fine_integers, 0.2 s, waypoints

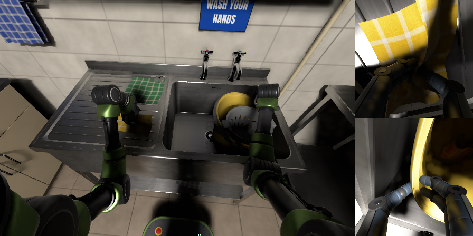R 765 -404 879, 40 -1 -91, -47 86 -22, 8, tips 0 -8 145, 12 18 146, -12 17 146. L 557 265 911, -1 1 -100, 91 -42 -1, 1, tips 0 13 144, 12 -2 146, -12 -9 145. Camera 110 6 1513, 62 5 -78, 9 -100 0
76478,-40422,87865,-7258,26407,-1682,795,0,-772,14488,1152,1792,14642,-1151,1674,14575,55679,26480,91143,-26373,-16822,86,104,0,1299,14385,1151,-163,14550,-1151,-866,14504

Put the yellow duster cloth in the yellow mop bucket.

76483,-40400,87910,-7269,26399,-1735,0,0,540,13867,1151,696,14298,-1152,718,14275,55683,26495,91420,-26367,-16825,96,0,0,-800,13284,1151,1439,13650,-1152,716,13812
